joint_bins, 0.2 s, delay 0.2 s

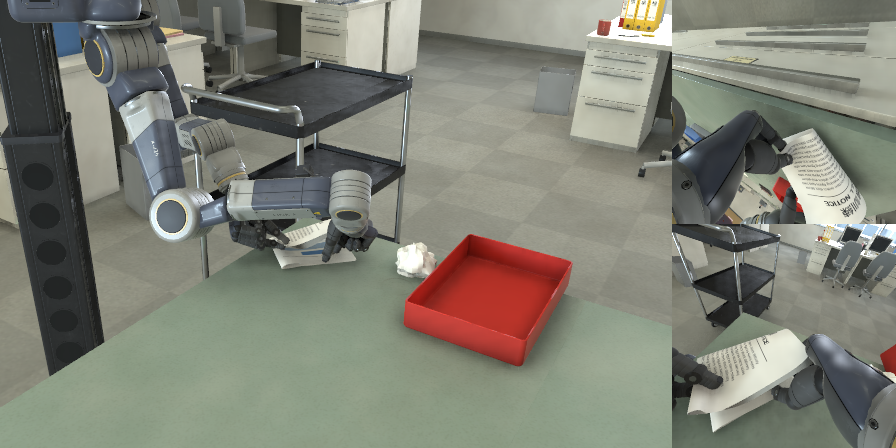R joints 57 38 -32 67 63 -105 -55, 439 -335 15, -29 28 -91, 70 72 0, 13, tips 15 27 125, 15 66 126, 7 44 75, -10 40 66, -21 39 59. L joints -56 34 -22 71 0 -63 -98, 339 -315 32, 83 -37 -42, 56 47 69, 0, tips 12 -39 125, 17 -50 125, 6 -45 63, -10 -43 56, -22 -41 51. Torso joints 605. Camera 174 -1432 629, 21 87 -44, 97 -22 3

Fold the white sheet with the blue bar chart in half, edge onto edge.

128 128 128 128 128 128 128 40 128 128 128 128 128 128 128 128 128 128 128 128 128 128 128 128 128 128 128 128 128 128 0 128 128 128 128 128 128 128 128 128 128 128 128 128 128 128 128
